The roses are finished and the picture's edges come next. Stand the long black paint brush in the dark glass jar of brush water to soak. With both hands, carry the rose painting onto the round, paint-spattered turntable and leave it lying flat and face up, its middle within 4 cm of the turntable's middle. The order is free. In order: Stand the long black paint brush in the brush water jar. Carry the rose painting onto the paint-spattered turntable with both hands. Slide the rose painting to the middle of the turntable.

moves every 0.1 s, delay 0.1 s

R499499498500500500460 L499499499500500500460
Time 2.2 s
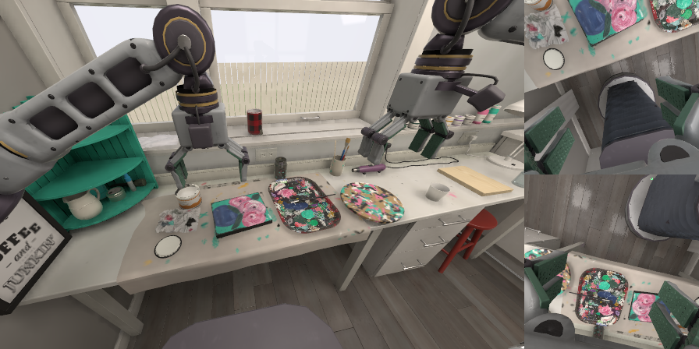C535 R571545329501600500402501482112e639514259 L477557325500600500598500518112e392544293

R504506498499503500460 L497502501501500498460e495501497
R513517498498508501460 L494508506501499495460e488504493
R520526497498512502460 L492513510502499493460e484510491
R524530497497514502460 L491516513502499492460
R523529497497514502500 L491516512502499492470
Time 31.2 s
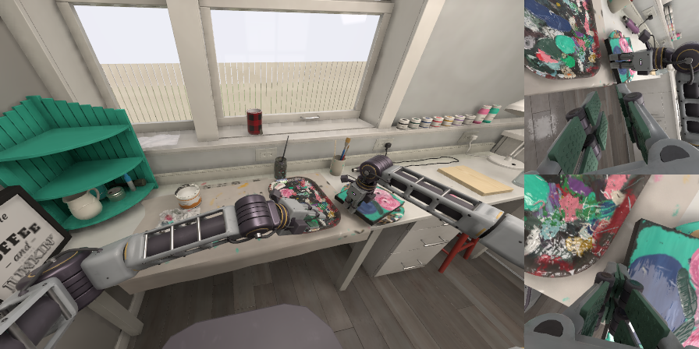C535 R599636384499598520587492548000e641581281 L541603339575550543544413524024e403598289

R495489497
R485481491
R486473491
R492471494
R497481497
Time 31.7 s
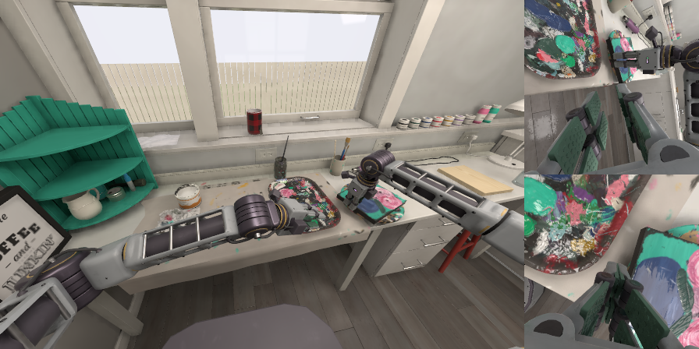C535 R596628382499598520587491548000e642579281 L541604339575550543544413524024e403598289

R499493499
hold
hold
hold
hold
R498497498 L498498498
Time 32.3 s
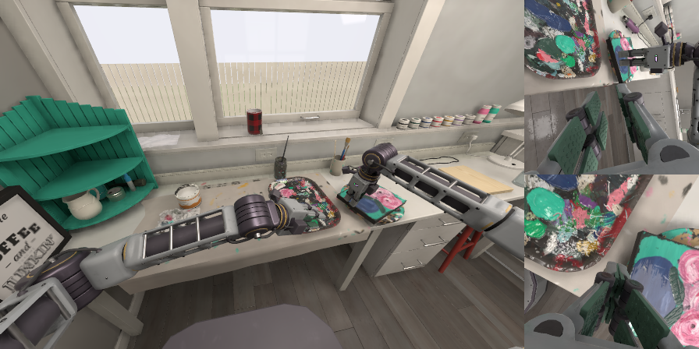C535 R596625382499598520587491548000e642579281 L541604339575550543544413524024e403598289

hold
hold
hold
R495489492500500500540 L499498499500500500540
R491479484500500500540 L499498499500500500540
R488469478500500500540 L499498499500500500540
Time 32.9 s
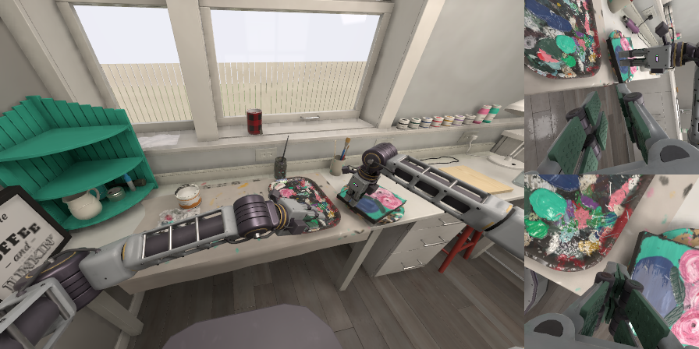C535 R594622379499598520587491548008e643577280 L540603339575550543544413525028e402598289

R486466475500500500540 L499498498500500500536
R487468478500500500534
R490475482
R494486490
R498495496
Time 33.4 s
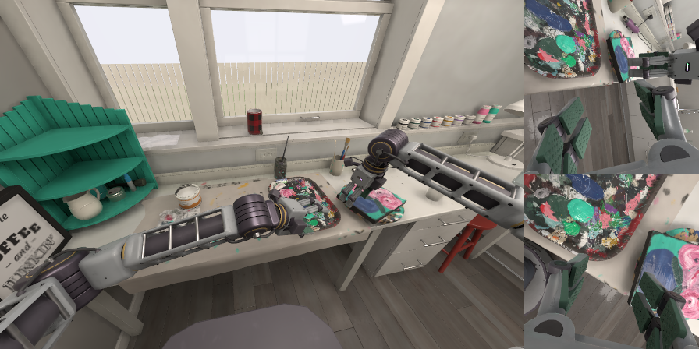C535 R588608369499598520587491548070e645571277 L540603339575550543544413525070e403598290

L500499499
R499498499
hold
hold
hold
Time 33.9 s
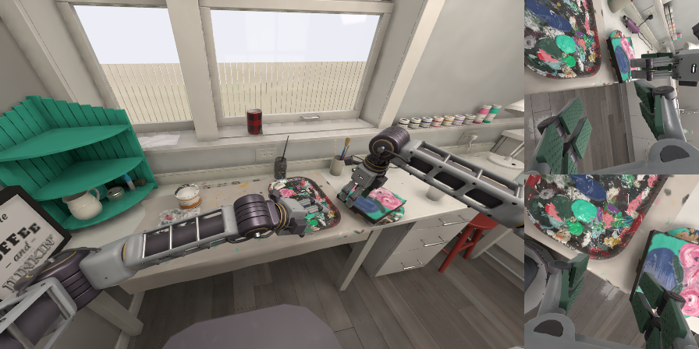C535 R588607369499598520587491548070e645571277 L541603339575550543544413525070e403598290

hold
hold
hold
hold
hold
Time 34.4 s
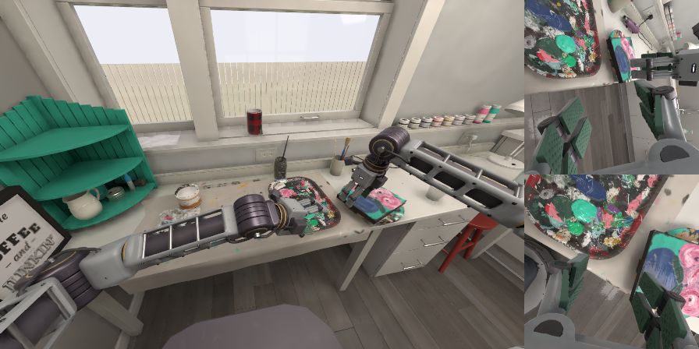C535 R588607369499598520587491548070e645571277 L541603339575550543544413525070e403598289

done
